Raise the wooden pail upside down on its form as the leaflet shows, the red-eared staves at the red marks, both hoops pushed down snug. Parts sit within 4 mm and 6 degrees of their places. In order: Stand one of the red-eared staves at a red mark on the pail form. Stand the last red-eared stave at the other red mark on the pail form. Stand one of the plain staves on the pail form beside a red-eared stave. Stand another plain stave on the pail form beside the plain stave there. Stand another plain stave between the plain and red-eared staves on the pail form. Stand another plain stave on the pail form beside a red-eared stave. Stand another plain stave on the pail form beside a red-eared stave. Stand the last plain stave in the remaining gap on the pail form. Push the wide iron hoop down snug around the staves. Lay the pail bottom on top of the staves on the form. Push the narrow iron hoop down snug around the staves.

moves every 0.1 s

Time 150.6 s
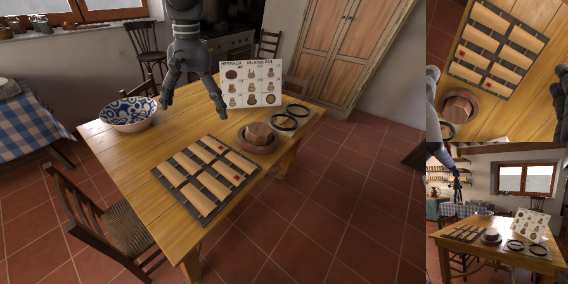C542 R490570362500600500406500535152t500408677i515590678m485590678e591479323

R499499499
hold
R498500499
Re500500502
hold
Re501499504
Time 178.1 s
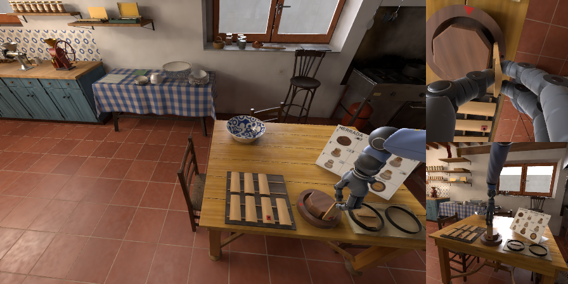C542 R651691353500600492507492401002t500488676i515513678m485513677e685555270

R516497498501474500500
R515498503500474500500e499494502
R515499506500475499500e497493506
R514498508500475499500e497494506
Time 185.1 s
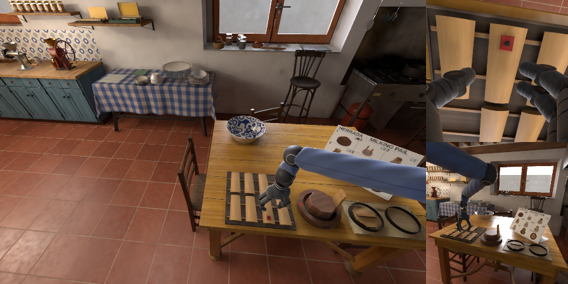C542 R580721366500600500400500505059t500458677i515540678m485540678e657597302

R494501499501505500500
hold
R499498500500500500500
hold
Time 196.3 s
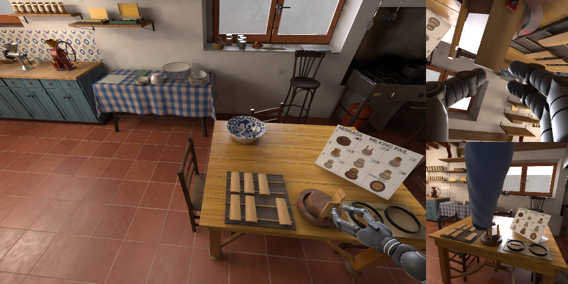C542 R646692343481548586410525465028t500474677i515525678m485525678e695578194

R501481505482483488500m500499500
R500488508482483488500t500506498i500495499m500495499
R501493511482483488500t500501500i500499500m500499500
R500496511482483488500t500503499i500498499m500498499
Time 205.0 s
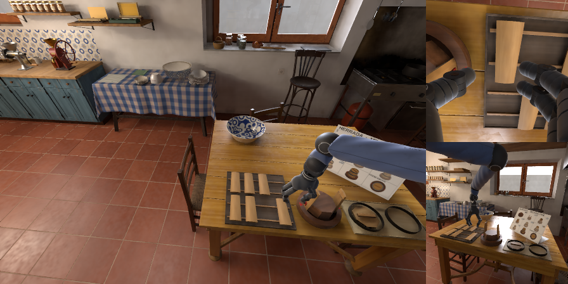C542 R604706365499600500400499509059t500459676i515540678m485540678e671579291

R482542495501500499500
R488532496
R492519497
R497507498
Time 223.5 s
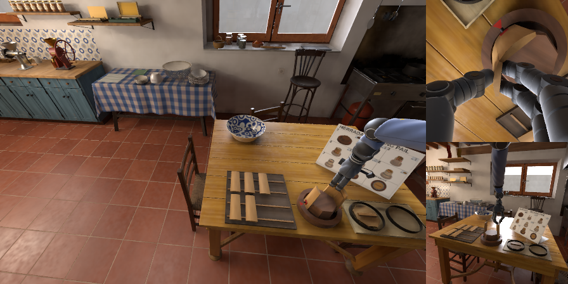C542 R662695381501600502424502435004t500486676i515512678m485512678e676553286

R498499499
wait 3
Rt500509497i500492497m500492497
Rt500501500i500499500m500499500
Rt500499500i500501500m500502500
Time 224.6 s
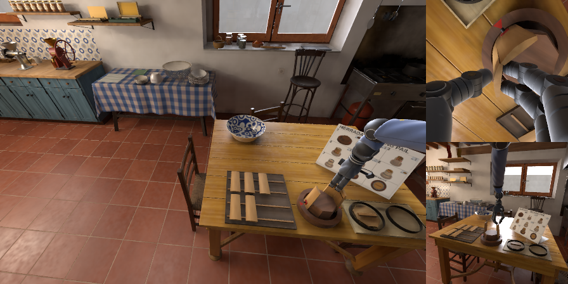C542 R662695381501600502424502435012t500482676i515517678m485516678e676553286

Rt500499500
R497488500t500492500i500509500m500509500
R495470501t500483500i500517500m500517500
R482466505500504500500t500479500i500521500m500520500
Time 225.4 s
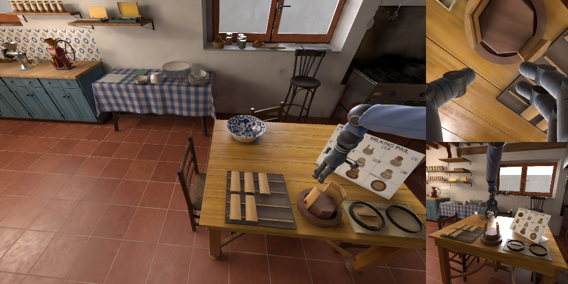C542 R641684388502600501412502452058t500458676i515540678m485539678e670549294

R444505517499516501500t500500501m500501500e476514531
R449516515500514501500e475519530
R456532512500512500500
R462541511500511500500
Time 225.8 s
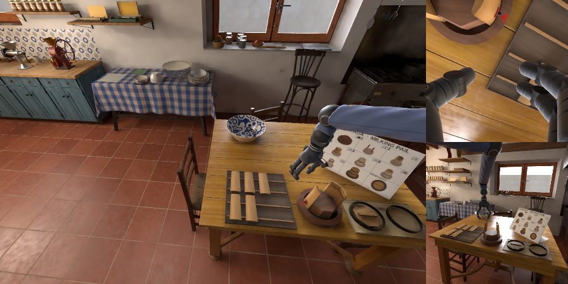C542 R619692395501600500404501472059t500458677i515540678m485540678e660556307

R463545511500510501500
R460540513501511501500
R454533514501512500500
R451525514501513500500e466528525
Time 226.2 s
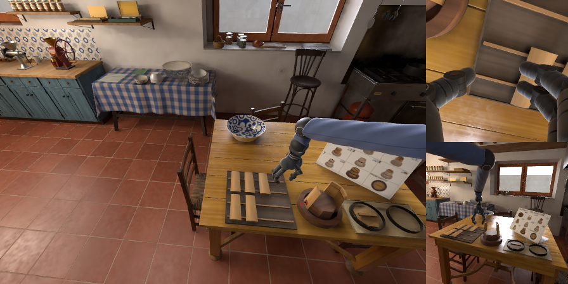C542 R601710401500600500401500490059t500458677i515540678m485540678e647572317

R451520514501513500500e466524522
R459517512500512500500e469522518
R469514508500509500500
R480508505501505500500
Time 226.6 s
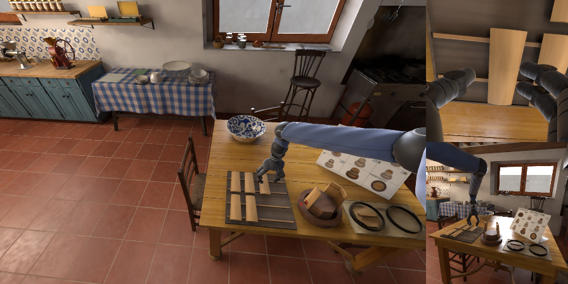C542 R584719406500600499400500507059t500458677i515540678m485540678e635582326

hold
R498499500
hold
R498499499500500500500
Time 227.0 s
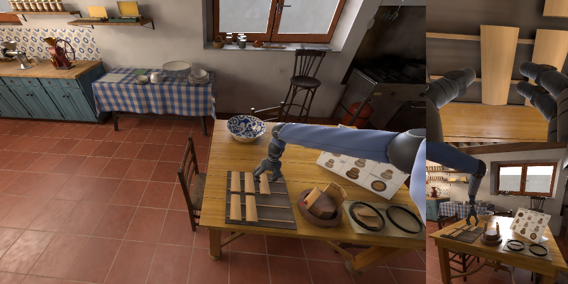C542 R582720407500600500400500509059t500458677i515540678m485540678e634583326

hold
R499500499
R500507500
R500514501
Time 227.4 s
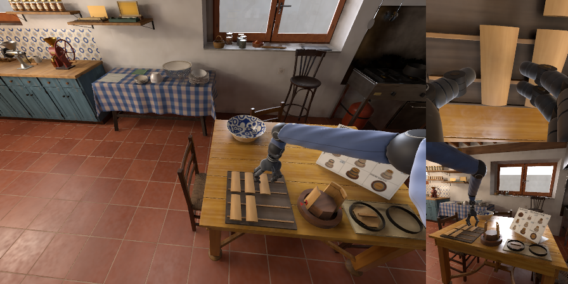C542 R582721408500600500400500509059t500458677i515540678m485540678e633584326

R499516500
R499514500
R499512500
R499509499
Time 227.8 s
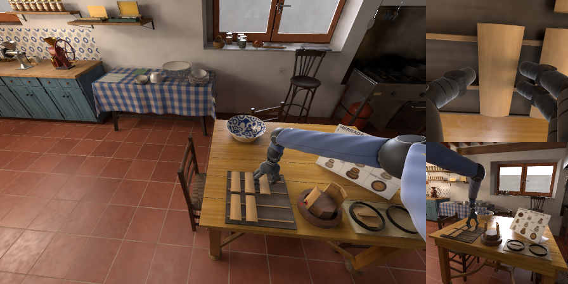C542 R582729408500600500400500509059t500458677i515540678m485540678e631589327

R499506499
R499504499
R499502499
hold
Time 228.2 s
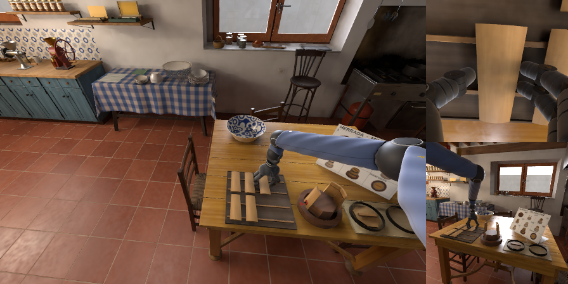C542 R583731408500600500400500509059t500458677i515540678m485540678e630590327

hold
Rt500506500i500495500m500495500
hold
Rt500506500i500495500m500495500
Rt500502499i500499500m500499500
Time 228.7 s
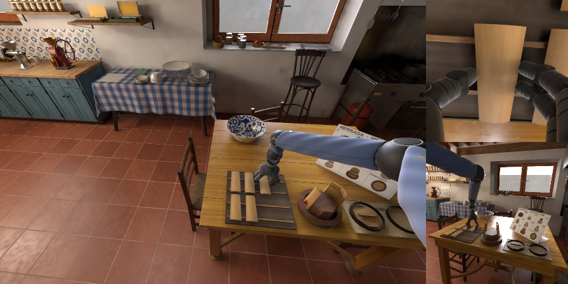C542 R582731408500600500400500509054t500462677i515538678m485538678e630590327

Rt500506498i500496499m500497499
Rt500509498i500494499m500494499
Rt500510498i500493499m500493499
Ri500492499
Rm500492499
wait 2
R499487500
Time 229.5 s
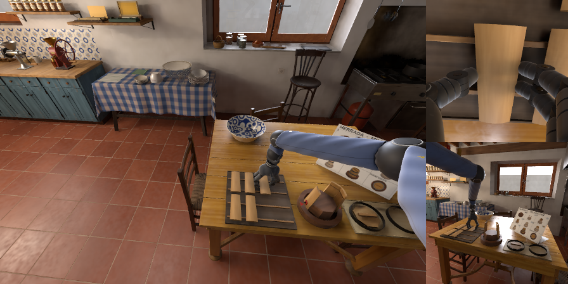C542 R582731408500600500400500509052t500463677i515538678m485537678e630590327

R499475498501500500500e506485501
R502466490504500500500
R506464480508500499500
R511469471513500499500
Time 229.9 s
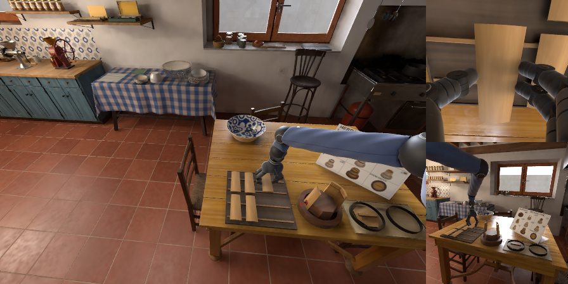C542 R584718403501600507400500509052t500463677i515538678m485537678e642581321

R513479464515500499500e549483462
R514483460517500499500e548483458
R513483457519500498500
R514485454520500498500
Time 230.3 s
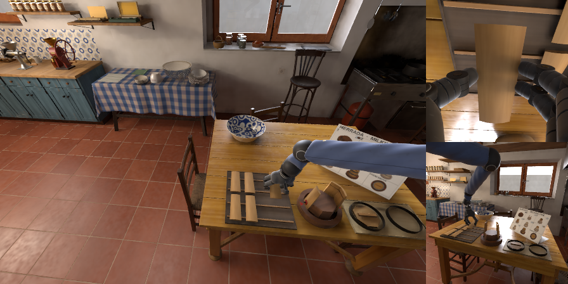C542 R590710387504594533400500509052t500463677i515538678m485537678e663574302

R514489455520500499500
R514494458519500499500e541514436
R512496462518500499500e534519436
R510499469515500499500e528526437
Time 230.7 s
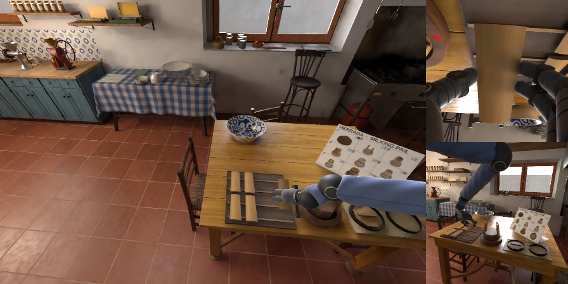C542 R596706370505581558400500510052t500463677i515538678m485537678e680580276

R509501474512500499500e523531438
R508501476512499499500e518533438
R508502476512499499500e514533439
R510500477513500499500e508534443
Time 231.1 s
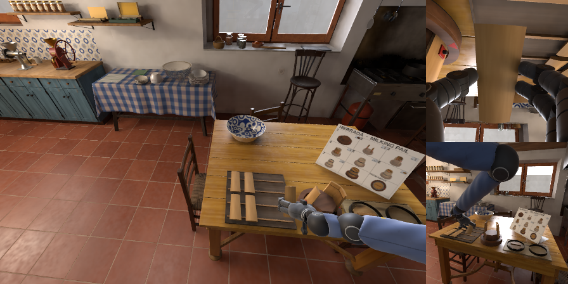C542 R599706359506571570400500510052t500463677i515538678m485537678e688593252

R513501478513500499500e505532445
R514502477513499498500e502528453
R514502478514499498500e500522465
R517502478515500498500
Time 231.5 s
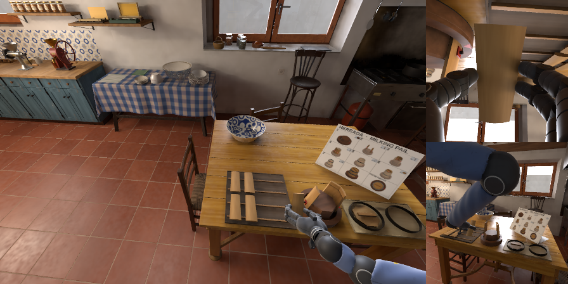C542 R605706350507558581400499509052t500463677i515538678m485537678e689603234

R529503474518500498500
R542503470522500497500e498516461
R552503475523501497500e497513468
R555504487522501497500e496512480
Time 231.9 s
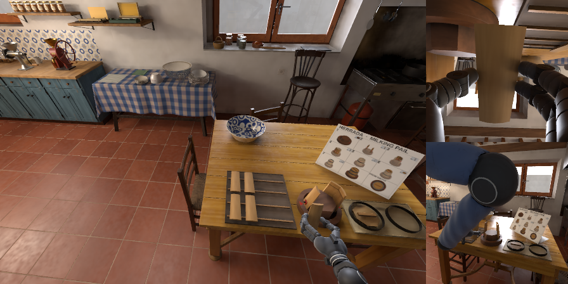C542 R622706340509533594400498510052t500463677i515538678m485537678e689609218

R554506500519500497500e495512493
R549507510516500497500e494514503
R537507520511500498500e493516511
R522506525507501499500e494514515
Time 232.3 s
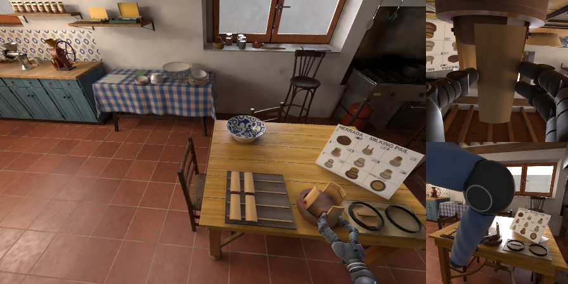C542 R644709344509511599400499509052t500463677i515538678m485537678e686613218

R510505524503501499500e494511516
R503503518
R499500510
hold
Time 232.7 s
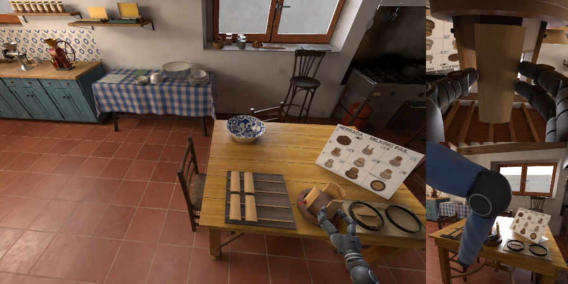C542 R647711352509508599400499509052t500463677i515538678m485537678e685617223

hold
hold
R499499500
R499501501
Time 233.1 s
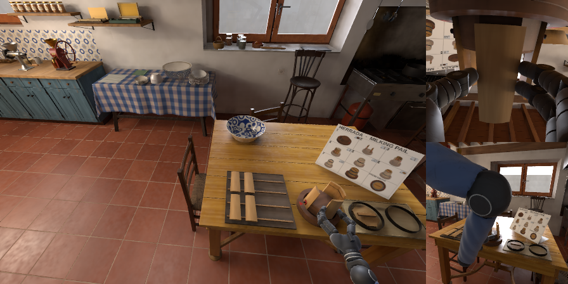C542 R647711352510508599400499510052t500463677i515538678m485537678e685617223

R499502502
R499503501
R498504500500500501500
R498504499
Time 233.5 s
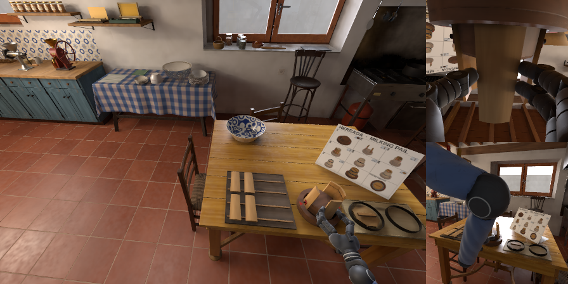C542 R647714353509508599400499510052t500463677i515538678m485537678e684618224

R499503499
R499503500
R498502500
hold
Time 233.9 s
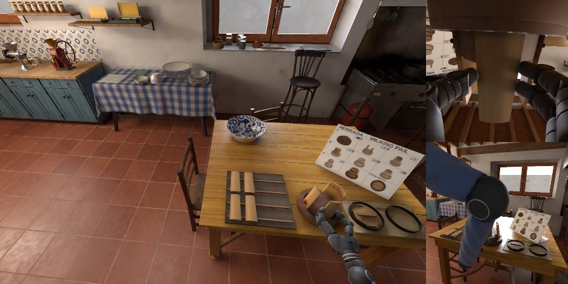C542 R647715353509508599400498510052t500463677i515538678m485537678e683619225

hold
Rm500493498
Rt500504499i500496499m500497499
Rt500499500i500501500m500501500
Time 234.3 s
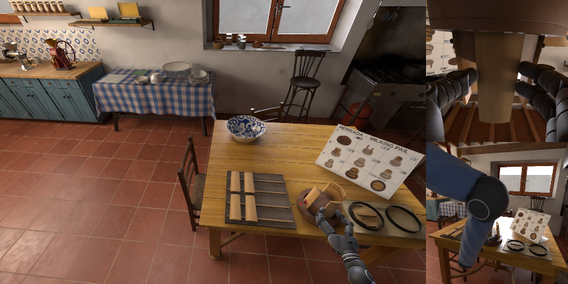C542 R647715353509508599400499510053t500462677i515538678m485537678e683620225

Rt500498500i500502500m500502500
Rt500497500i500503500m500503500
Rt500497500i500504500m500504500
Rt500497500i500503500m500503500
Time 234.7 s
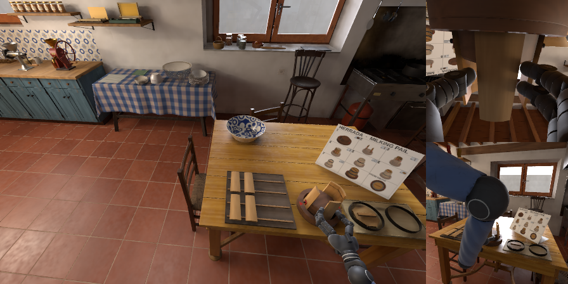C542 R647715353509508599400499510061t500458677i515542678m485541678e683620225

R499499499i500501500
hold
R498494490499498498500
R497488475497496497500e511479483
R498480474493493495500
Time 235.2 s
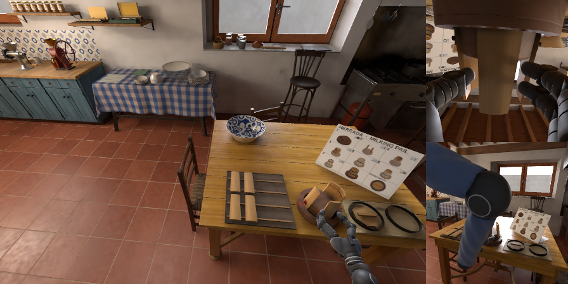C542 R646713347507511599400501507062t500457677i515542678m485542678e685615221

R500471485489489491500e522447465
R500467493487486490500t500507500i500493500m500493500e520443456
R500466496486485490500t500512500i500488500m500488500e515445456
R500466498486485490500t500512500i500488500m500488500
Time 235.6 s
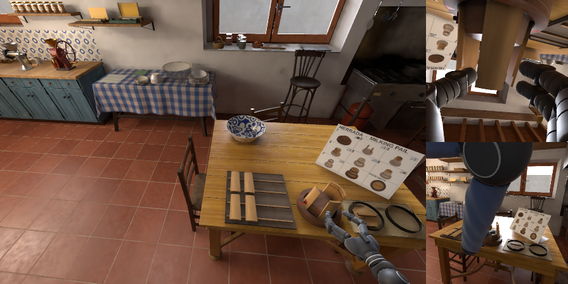C542 R646701343492528596402515488051t500463677i515537678m485537678e693593205

R501468499485485490500t500512500i500488500m500488500
R501469500485485489500t500501500i500499500m500499500
R500472501484484489500t500504499i500497499m500497499
R500477503483483489500t500505500i500495500m500495500
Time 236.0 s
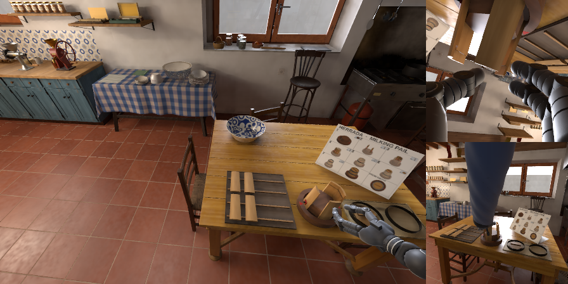C542 R646689343479550584410525463035t500471677i515529678m485529678e695575193

R501483506483483488500t500505500i500495500m500495500
R501490509482483488500t500503500i500496500m500496500
R501494511482484488500t500502500i500499500m500499500
R500496512482484487500t500505499i500497499m500497499
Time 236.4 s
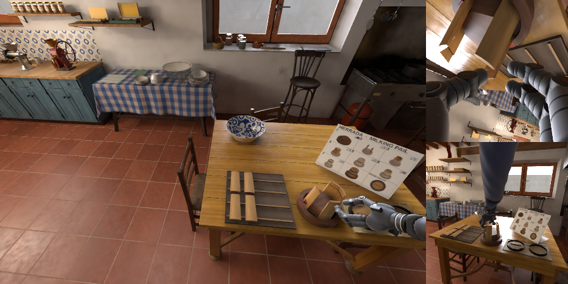C542 R646686346472572563428527436025t500476676i515524678m485524678e697569200

R500496512482483487500t500501500i500499500m500499500e503486553
R500497511482483487500t500504499i500496499m500496499
R499497512483484487500t500498501i500499501m500499501
R498497512483484487500
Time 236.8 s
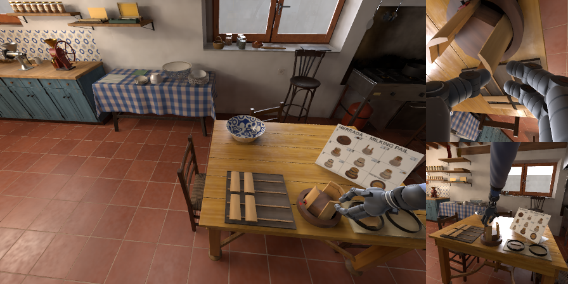C542 R647686349474590536451520415019t500480676i515521678m485521677e697564223

R498497512482484486500
R498498512482484486500t500499500
R498499511483485487500e481481575
R498498510484486488500
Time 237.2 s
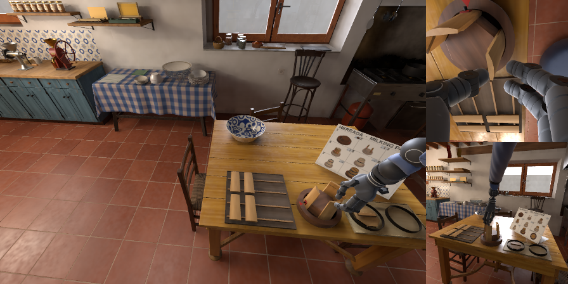C542 R647687353486599508476505403022t500477677i515522679m485521678e691557252

R498497509487488489500
R498498506490490491500
R498497503493494494500
R499498501
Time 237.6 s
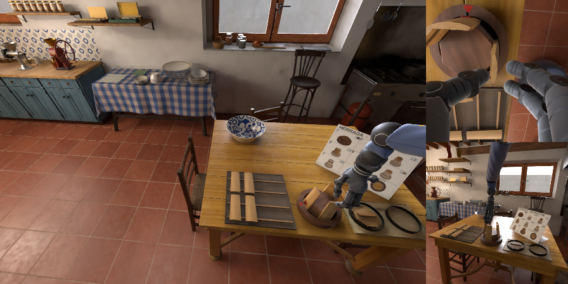C542 R648687355498600492490492401022t500477677i515521679m485521678e684553271

hold
hold
hold
hold
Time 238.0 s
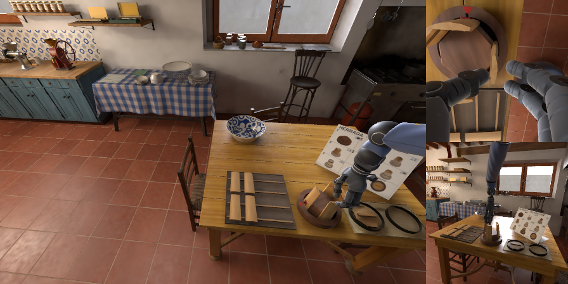C542 R648687356499600491490491401022t500477677i515521679m485521678e683553273

hold
R497499500
hold
hold
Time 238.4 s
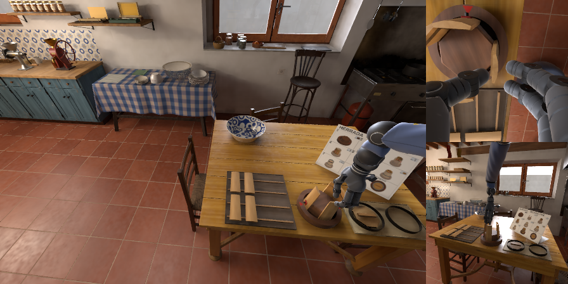C542 R647687356499600491490491401022t500477677i515521679m485521678e683553273

R499500499
R499509500
R499519501499500500500t500504500i500495500m500495500
R499520501t500505500i500494500m500494500
